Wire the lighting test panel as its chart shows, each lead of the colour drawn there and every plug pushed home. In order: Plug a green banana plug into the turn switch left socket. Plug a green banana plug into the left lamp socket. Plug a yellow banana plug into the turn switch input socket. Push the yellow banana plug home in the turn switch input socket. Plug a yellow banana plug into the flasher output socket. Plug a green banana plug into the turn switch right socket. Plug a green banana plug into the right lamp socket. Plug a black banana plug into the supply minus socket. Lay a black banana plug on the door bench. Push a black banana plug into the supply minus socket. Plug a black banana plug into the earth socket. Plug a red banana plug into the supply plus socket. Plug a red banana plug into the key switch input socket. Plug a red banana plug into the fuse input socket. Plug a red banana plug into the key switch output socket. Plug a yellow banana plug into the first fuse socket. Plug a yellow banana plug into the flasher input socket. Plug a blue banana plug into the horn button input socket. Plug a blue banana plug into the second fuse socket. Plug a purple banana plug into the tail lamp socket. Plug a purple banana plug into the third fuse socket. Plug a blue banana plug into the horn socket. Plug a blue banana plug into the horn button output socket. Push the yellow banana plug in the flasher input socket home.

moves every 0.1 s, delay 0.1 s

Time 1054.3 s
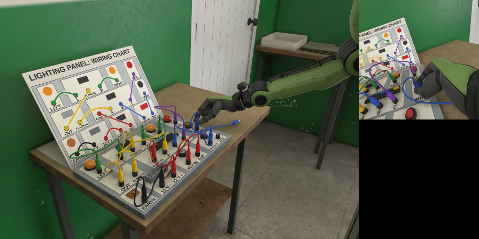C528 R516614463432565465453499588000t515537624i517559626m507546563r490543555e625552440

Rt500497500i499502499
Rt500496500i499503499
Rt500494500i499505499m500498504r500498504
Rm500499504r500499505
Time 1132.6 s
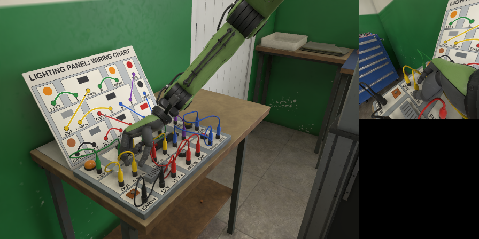C528 R469614400494576435401501510011t515529624i515566625m507544574r490540566e546528446

R500501499501500500500
hold
R500500500500500500500
hold
hold
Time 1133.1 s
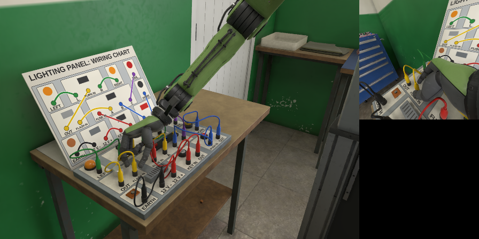C528 R469614400494576435401501510011t515529624i515566625m507544574r490540566e546528445

hold
hold
R500500499
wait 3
R501500500
Rt500504500i500497500
Rt500505500
Ri501496500
Rt500504500i501496500
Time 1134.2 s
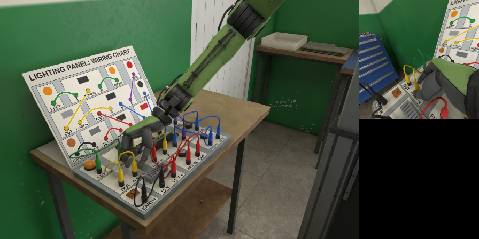C528 R469615399494576435401501510007t515531624i515564625m506544574r490540566e546529445

Rt500502500
Rt500499500i500496500
hold
Rt500502500i499500500
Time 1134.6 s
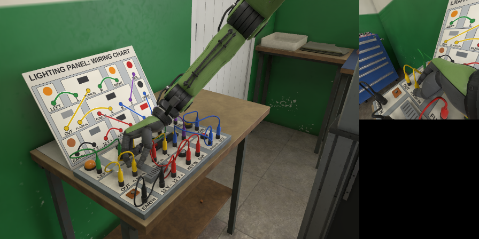C528 R469615399494576435401501510004t515533625i516560625m506544574r490540566e546529445

Rt501513496i502490496m500500499r500500499
Rt502524492i504481492m500500497r500500497
Rt503529488i505474488
Ri504475488m500500497r500500497
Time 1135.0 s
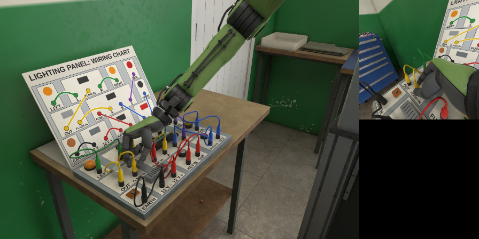C528 R469615399494576435401501510001t515535624i517558625m506544573r490540565e546529445

Rm500500497r500500497
Rt503524490i504478490m500500497
Rt502516494i503486495m500500497r500500497
Rt502513496i502489497m500500497
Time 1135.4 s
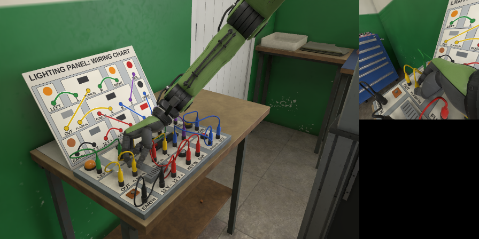C528 R469615399494576435401501510000t515536624i516558625m507544569r490540561e546529445

Rm500500497r500501497
Rt501513496i501488496m500500497r500501497
Rt501514496m500500497
hold
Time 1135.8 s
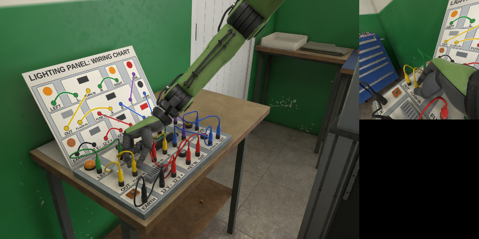C528 R469614399494576435401501510001t515535624i516558625m507544565r490541558e546529445

Ri502488496m500501498r500501499
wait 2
R500501500
R500502500
R500504500500501500500
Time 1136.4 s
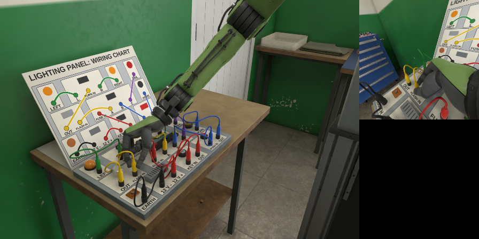C528 R469614399494576435401501510001t515535625i516558625m507545563r490542556e546529445

R501506500t502517494i503484494r500501500
R501507500t501520493i503482493
R501507500500501499500t501523491i503479491
Rt501525490i504477490
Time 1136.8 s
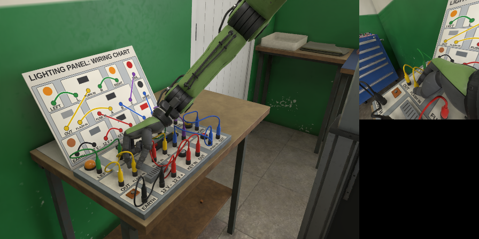C528 R469615399493575435401500511001t517536625i516558625m507545563r490543556e546530444

R500506499501501499500t500528488i502474488
Rt499529487i499474487
hold
hold
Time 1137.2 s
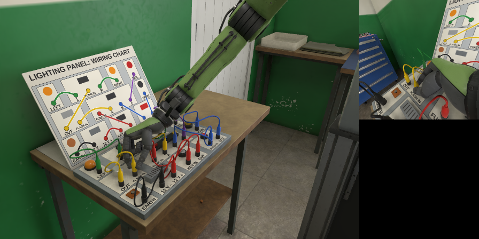C528 R469615399493575435401500512000t517536624i517558625m507545562r490543556e546530444

R500505500
R500504501
R500502501500500500500
R500501500500499500500
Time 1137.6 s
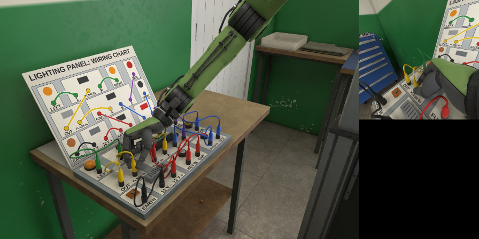C528 R469615399493576435401501512000t517536625i516557625m507545562r490543556e546530444

R500500500
hold
R501500500
hold
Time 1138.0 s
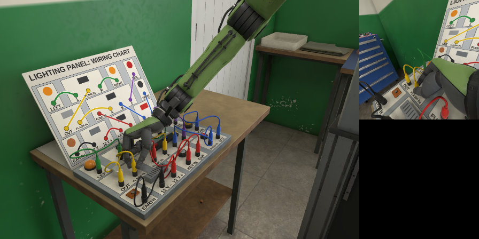C528 R469615399493575435401501511000t517536625i516557625m507545562r490543556e546529444

Rt502526489i505476489
Rt501518494i503484494
Rt500514495i502488496
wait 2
R500499500t501517494i503484494
Rt500516495i502485495
Rt500515495i502487495
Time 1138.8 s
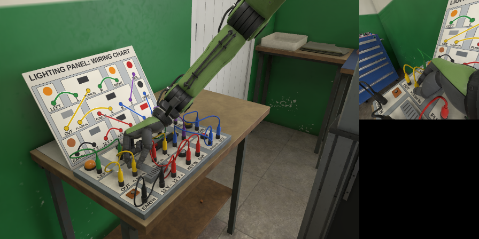C528 R469615399494576435401501511001t516536625i516558625m507545562r490543556e546529445

hold
R501500500
Rt500510497i501492497m500500502r500499502
Rt499500499i500500499m500499507r500497506
Rt499494500i499506500m500497508r500499507
Rt499493500i499507500m499499508r500499506
